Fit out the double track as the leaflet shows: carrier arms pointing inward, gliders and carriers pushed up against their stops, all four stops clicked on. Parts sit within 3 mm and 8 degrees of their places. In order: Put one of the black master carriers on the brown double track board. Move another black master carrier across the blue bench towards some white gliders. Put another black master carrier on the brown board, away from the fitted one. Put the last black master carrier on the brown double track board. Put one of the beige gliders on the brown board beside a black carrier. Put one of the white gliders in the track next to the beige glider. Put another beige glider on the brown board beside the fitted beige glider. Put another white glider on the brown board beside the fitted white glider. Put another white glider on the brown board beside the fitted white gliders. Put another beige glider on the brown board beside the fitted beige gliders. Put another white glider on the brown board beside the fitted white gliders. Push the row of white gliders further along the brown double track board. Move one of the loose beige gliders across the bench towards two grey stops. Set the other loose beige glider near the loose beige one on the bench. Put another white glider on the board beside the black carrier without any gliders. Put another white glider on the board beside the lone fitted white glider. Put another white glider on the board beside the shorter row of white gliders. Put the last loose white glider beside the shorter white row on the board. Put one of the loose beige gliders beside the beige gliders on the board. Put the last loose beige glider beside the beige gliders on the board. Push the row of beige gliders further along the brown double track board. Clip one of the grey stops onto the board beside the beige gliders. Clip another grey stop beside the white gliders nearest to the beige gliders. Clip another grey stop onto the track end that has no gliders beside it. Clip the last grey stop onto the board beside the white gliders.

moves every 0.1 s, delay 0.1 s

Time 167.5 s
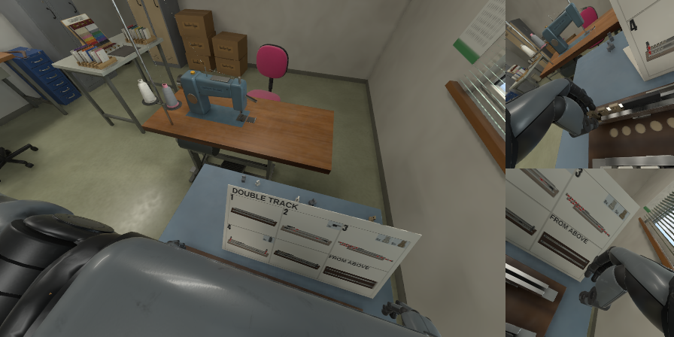C554 R592653235501600500538499592030t517524623i526569625m506570624r487540566e620526205 L433670276504600505504505400018t517470624i525434625m506436625r487459559e380560279

Lt500503500r500501505
Lr500501504
hold
hold
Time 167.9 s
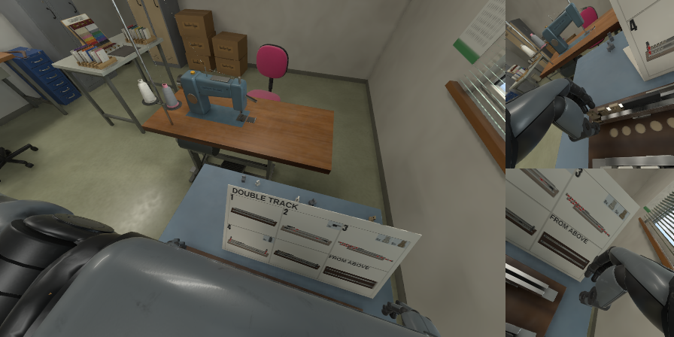C554 R593653235501600500538499592030t517524623i526569625m506570624r487540566e620526205 L433670276504600505504505400029t517476623i526430625m506431625r487460566e380560279

L497500501499504500500
L493500503498510501500
L490500506497517502500
L488501508496522502500
